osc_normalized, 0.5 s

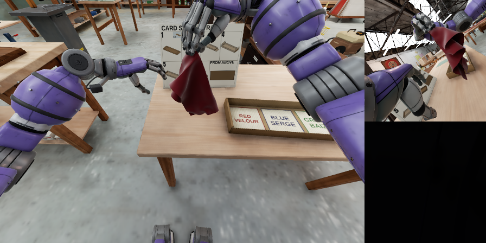R 487 -9 1153, -37 52 -77, -44 63 64, 0, tips 15 37 125, 21 51 126, 8 49 126, -13 47 122. L 571 125 997, 26 -48 -84, -40 74 -54, 70, tips 15 -4 124, 21 -89 125, 4 -89 125, -12 -90 122. Base. Camera 171 3 1275, 62 3 -79, 4 -100 0

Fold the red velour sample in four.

[-0.005, -0.002, 0.067, 0.000, 0.000, 0.000, 1.00, 0.000, 0.000, 0.000, 0.000, 0.000, 0.000, 0.000, 0.000, 0.000, 0.000, 0.000, 0.000, -0.072, -0.010, 0.004, -0.188, 0.234, 0.099, -0.21, 0.000, -0.037, 0.000, 0.000, 0.040, 0.000, 0.000, 0.038, 0.000, 0.000, 0.039, 0.000, 0.000, 0.000, 0.000]
